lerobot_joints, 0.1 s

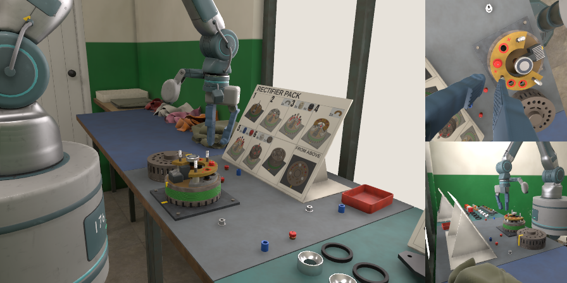R joints -30 29 119 4 35 -43, 424 235 156, -5 2 -100, -93 35 5, 20. Torso joints 255. Camera 328 -632 399, 10 96 -27, 99 -11 0
{"j1.pos": -29.7, "j2.pos": 28.5, "j3.pos": 118.7, "j4.pos": 3.8, "j5.pos": 34.7, "j6.pos": -42.8, "grip.pos": 22, "t1.pos": 255.0}

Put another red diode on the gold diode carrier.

{"j1.pos": -31.6, "j2.pos": 30.0, "j3.pos": 115.1, "j4.pos": 4.8, "j5.pos": 36.1, "j6.pos": -33.9, "grip.pos": 22, "t1.pos": 255.0}
